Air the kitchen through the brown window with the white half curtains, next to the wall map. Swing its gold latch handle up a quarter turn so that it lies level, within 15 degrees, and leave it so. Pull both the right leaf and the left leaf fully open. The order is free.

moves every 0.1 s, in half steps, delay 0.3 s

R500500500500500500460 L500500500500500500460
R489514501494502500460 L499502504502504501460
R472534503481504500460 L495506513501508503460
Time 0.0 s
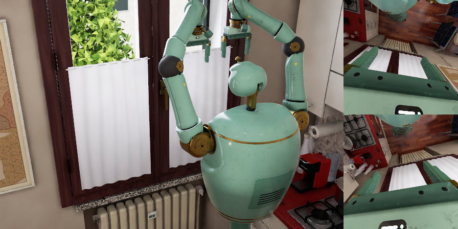C526 R572641687500600500409500459110e630625667 L525641657500600500409500458110e501626602

R454552505472508501482 L492510523502512505460
R445562506466510501500 L489514532504518506460
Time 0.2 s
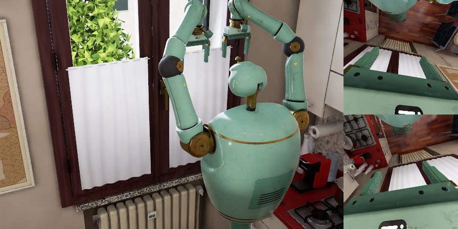C526 R572642686500600499409500459073e630625668 L525641657500600500409500459073e500626602

R441566505462510500500 L490516537506520506465
R442566501461510502500 L491516533506520506500
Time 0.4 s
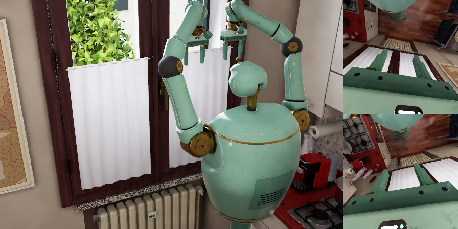C526 R567648687500599489408496462055e627627673 L525642659498600501407499463035e500626604

R444562496463510502500 L492516529507520504500
R446558492463510502500 L495514528507520504500
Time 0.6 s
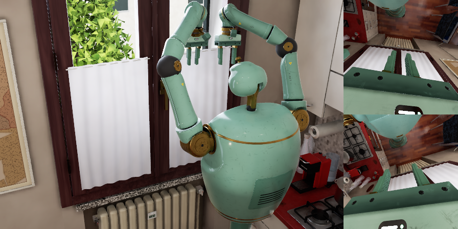C526 R560655688500597475406491467055e623630680 L523644664496600503405497470000e498627607

R445556487463512502500 L495512526509520505500
R445556487461512502500 L493512527509522505500
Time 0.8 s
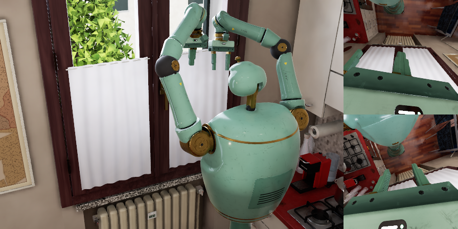C526 R554662688498592461405486472055e620634685 L522646667494600506403496478000e496628609

R447552488461510502500 L493512527509522505500
R449548489462510500500 L495512528509520505500
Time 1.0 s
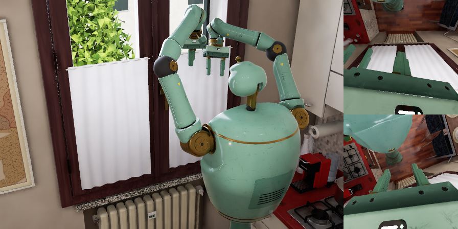C526 R547670686495584446404481480055e617638690 L521648671493599510401494487000e495629610

R452546486462512500500 L495512526509520505500
R457540485462512500500 L495510521509520505500
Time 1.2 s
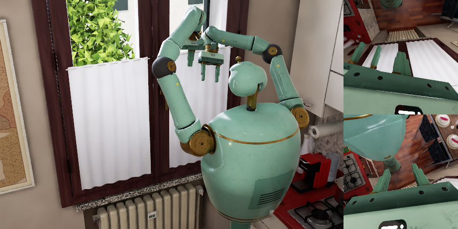C526 R542674685494578438403479484055e613643695 L521649673492599513400493493000e493630612

R459534484463510498500 L495508520509518503500
R461534484463510498500 L495506520509518503500
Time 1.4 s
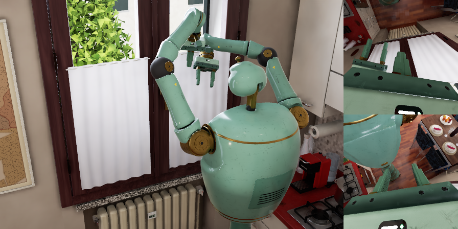C526 R537680684491568427403478491055e610648699 L520650676491598517400491500000e492631613

R461532484463510498500 L493506519509520503500
R462526487463508498500 L493506519509520503500
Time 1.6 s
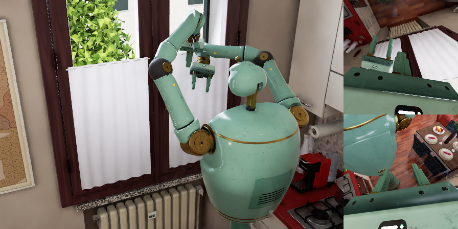C526 R531684681488554417402479500055e607654702 L519651679491597522401489509000e490632614

R464524488461508495500 L493506519509520505500
R466524488461508495500 L494506517511520506500
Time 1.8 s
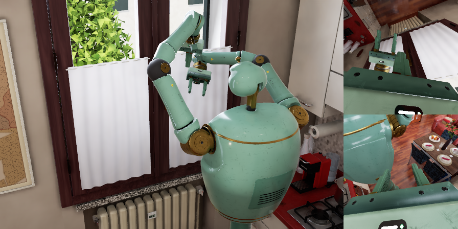C526 R527688680486542411402480506055e604659705 L518652681492596526402487516000e488634614

R470520490463508496500 L493504514511520504500
R472518490463508496500 L493502514509518503500
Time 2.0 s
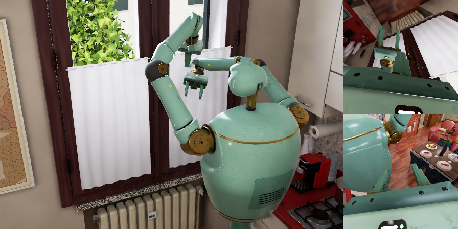C526 R523691679484529406402483511055e601666707 L518653684492595529404485523000e487635615

R472516490461508495500 L491502514509518503500
R475516493461506495500 L491504514511520504500
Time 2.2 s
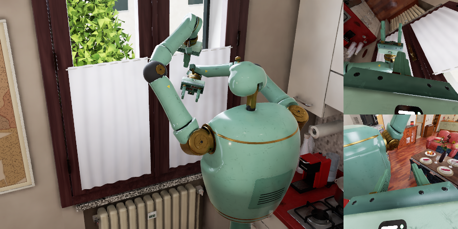C526 R521692678482520404402486515055e599672709 L517653685492594533406483528000e484636615

R478514497461506495500 L489502513511520504500
R477514499461504495500 L487502513511518504500
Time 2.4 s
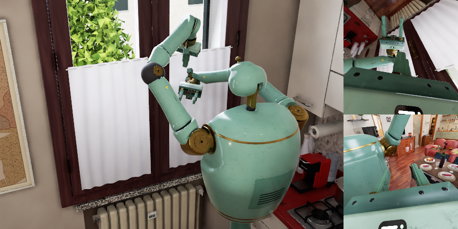C526 R517695677479502402402491520055e597678710 L516654687494592538409480535000e483637615

R479512499461504495500 L487500513513518505500
R481510500462504493500 L488500511513518506500
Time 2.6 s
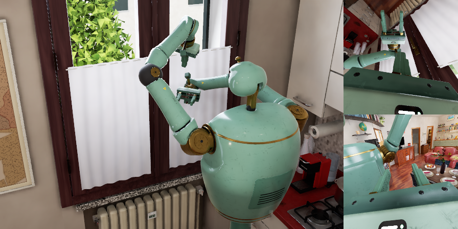C526 R515696676478492403403495523055e595685711 L515654688495591541411478540000e480639614

R484510503462504493500 L486500510511518506500
R485510507461502495500 L485500512511518506500
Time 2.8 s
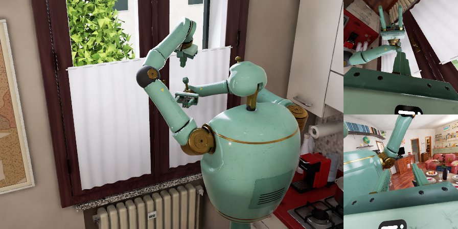C526 R512697676476478405403500524055e594692711 L513654690497589546414474545000e478641614

R486510510461502495500 L483500511513516506500
R486510510461502495500 L482500511513516506500
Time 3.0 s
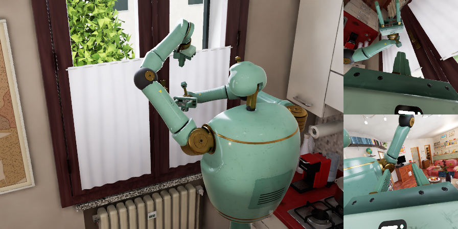C526 R510699677474463411403508525055e593698711 L511654691498587550419469550000e476642613

R489512513461502495500 L480500508513516506500
R491512514460500495500 L480498508514516509500
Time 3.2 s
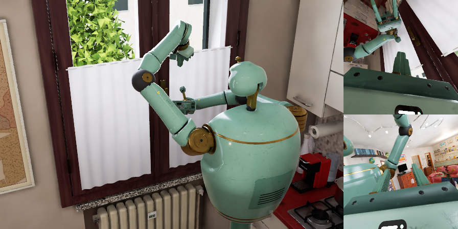C526 R508700678473451417404513524055e591704710 L509654693499584554423465554000e473644613

R492512516462500493500 L478498507514516509500
R492510518461500495500 L478498507514516509500
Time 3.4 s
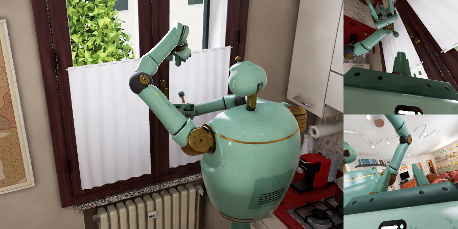C526 R507701680471440426404518522055e591710709 L507654694501581558428460557000e471646612

R493512521461498495500 L477498507515514512500
R495514521461498495500 L474498508515512512500
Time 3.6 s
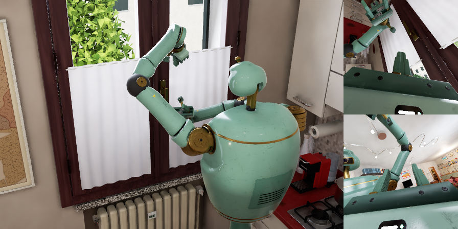C526 R506703682470430435405524519055e591716708 L504654695502578562433455559000e469648610

R496514524461498495500 L475498506513512511500
R497516527461498495500 L475498506513512511500
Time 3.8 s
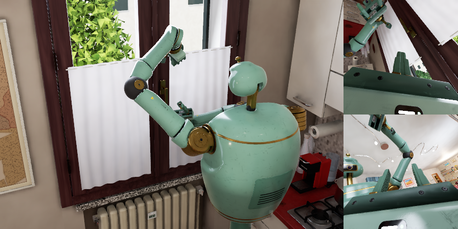C526 R505704684469422445405528514055e590721706 L502654696502575566438449559000e466650609

R498518529461498497500 L474496508514512513500
R498518529461498497500 L472496507514510513500
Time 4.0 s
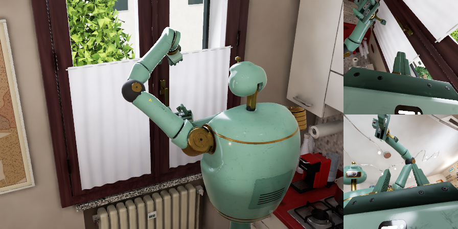C526 R505706687468416457405531509055e590726704 L499654697502571570443443559000e464653607

R498518531461496497500 L472498507514508513500
R497520533461496497500 L470498507516508516500
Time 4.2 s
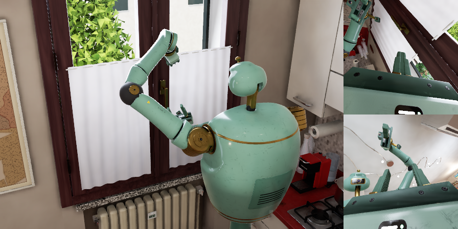C526 R504708690467411470406533504055e590731702 L496654698502568574449437559000e462655606

R499522534461496497500 L470496507516508516500
R500524536460496499500 L472494507514506515500
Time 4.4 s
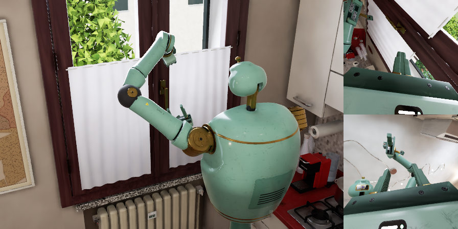C526 R504709692467408479406534499055e591735699 L493654698501565576453433557000e461657605

R500524536462496500500 L473494510513504517500
R500526538462496500500 L473494510513504517500
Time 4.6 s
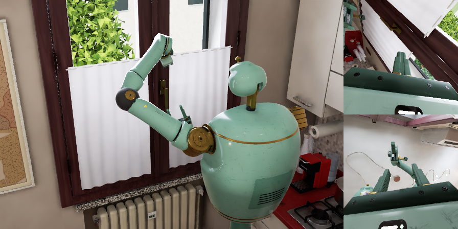C526 R504712697466406496407535491055e591739697 L489653699499559581460426554000e459659603

R499528540460496501500 L473494512513504517500
R497528539461496502500 L475494512513502517500
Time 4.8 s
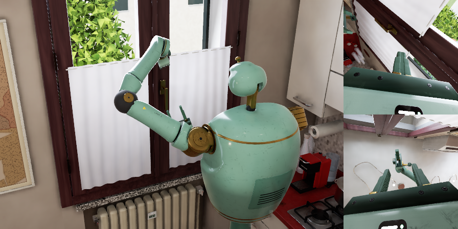C526 R504714700466406505407533486055e591742694 L487653700497556583464422551000e458661602

R495528539461494502500 L476494515512500519500
R497530539461494502500 L477492517512500519500
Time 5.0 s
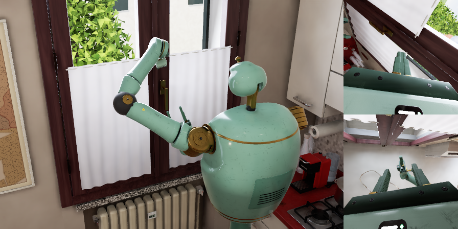C526 R504717705466408519407531480055e591745692 L484652702495552586470417548000e457662601

R496530541461494502500e498510489 L480490521513500517500
R495530540461496502500 L483488524513498517500
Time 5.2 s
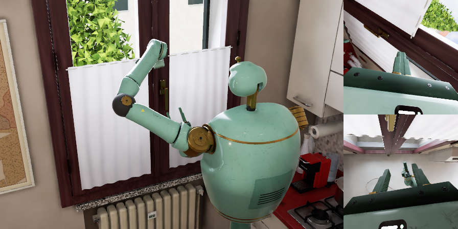C526 R503721710466412534407526472055e591747690 L480651704491546588478413543000e456663601

R492528542461496503500 L486490529512498519500
R489526543461496503500 L489490532512498521500e503494510
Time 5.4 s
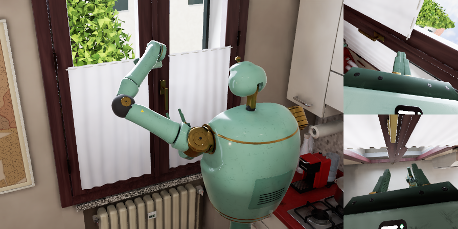C526 R503724713465416543408522468055e591748688 L479651705489542590482410540000e456664601

R488522542461496502500 L493490533511498518500
R486516540463496502500 L500490538509498516500
